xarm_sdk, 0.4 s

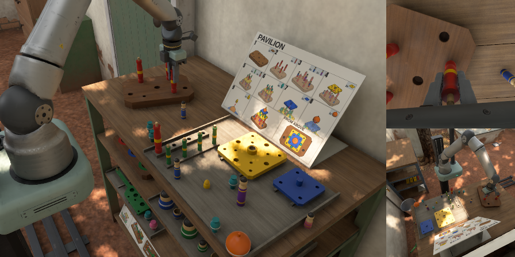R 566 224 956, 0 0 -100, 2 -100 0, 21. Base. Camera -2 -743 1533, 46 67 -59, 83 -56 0
arm.set_servo_cartesian([565.9, 224.2, 956.2, 180.0, 0.2, 1.4])
arm.set_gripper_position(161)
base.move(0.0, 0.0, 0.0)

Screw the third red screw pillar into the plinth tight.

arm.set_servo_cartesian([566.4, 225.3, 954.6, 179.9, 0.2, -41.1])
arm.set_gripper_position(0)
base.move(0.0, -0.2, 0.0)
